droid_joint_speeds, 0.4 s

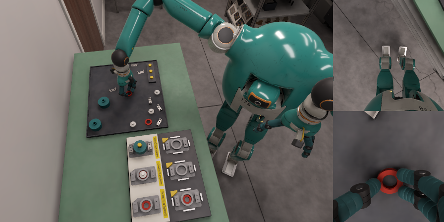R joints 69 116 -92 104 -74 55 -1, 287 -583 29, -1 0 -100, -100 1 1, 19, tips 0 -18 145, 12 18 146, -12 18 146. L joints 109 52 -53 109 -66 109 -2, 363 85 307, 0 0 -100, 0 -100 0, 126, tips 0 75 145, 12 -74 147, -12 -74 147. Torso joints 470. Base. Camera 779 -90 916, -47 -26 -85, -49 87 1

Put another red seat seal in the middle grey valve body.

[0.00, 0.00, 0.00, 0.00, 0.00, 0.00, 0.00, 0.90, 0.000, 0.003, 0.000, 0.000, -0.002, -0.001, 0.000, -0.002, 0.000, 0.00, 0.00, 0.00, 0.00, 0.00, 0.00, 0.00, 0.00, 0.000, 0.000, 0.000, 0.000, 0.000, 0.000, 0.000, 0.000, 0.000, 0.000, 0.000, 0.000, 0.000]
